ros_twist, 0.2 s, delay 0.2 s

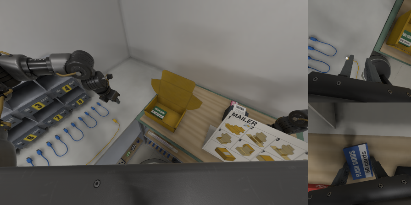R 314 -687 23, 0 1 -100, 33 95 0, 54. L 500 227 206, 21 -9 -97, -43 -90 0, 32. Base. Head -1 54. Camera 123 -2 711, 58 -1 -81, -2 -100 0

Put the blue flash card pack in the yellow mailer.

right_twist: {linear: {x: 0.011, y: -0.010, z: 0.148}, angular: {x: -0.04, y: -0.03, z: 0.00}}
right_gripper: {position: 0.050}
left_twist: {linear: {x: 0.000, y: 0.000, z: 0.000}, angular: {x: 0.00, y: 0.00, z: 0.00}}
left_gripper: {position: 0.032}
cmd_vel: {linear: {x: 0.000, y: 0.000}, angular: {z: 0.00}}
head: {pan: 0.00, tilt: 0.00}
